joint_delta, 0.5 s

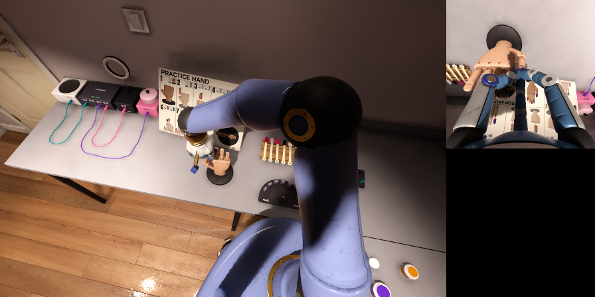R joints -46 37 30 104 -38 42 13, 262 446 173, 15 6 -99, 7 99 7, 0, tips 0 -7 146, 6 4 146, -7 4 147. Torso joints 596. Base. Head 33 59. Camera -3 188 825, 43 28 -86, 54 -84 0

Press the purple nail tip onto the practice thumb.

R496499496504497490511500t499510494i484496491m517489488 B500500500
